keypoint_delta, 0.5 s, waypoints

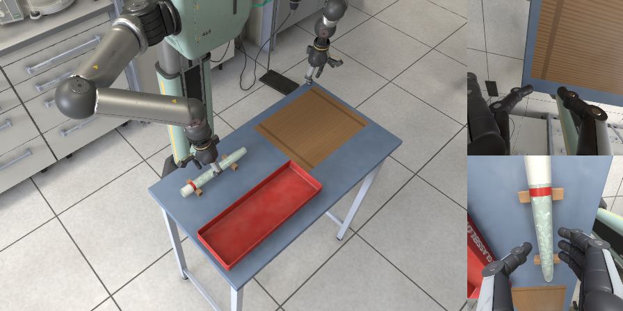R -76 1050 746, 11 99 10, -66 0 75, 43, tips 0 -31 145, 23 29 147, 0 29 147, -23 29 147. L 328 1044 1186, 0 100 0, -65 0 -76, 39, tips 0 29 145, 23 -103 129, 0 -27 147, -23 -102 129. Base. Camera 1112, 0 80 60, 100 0 0

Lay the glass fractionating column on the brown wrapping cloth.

R499531499503501497497501504t500499500i500500500m500500500r500500500 L500500500t500501500i500500500m500500500r500500500 B500500500
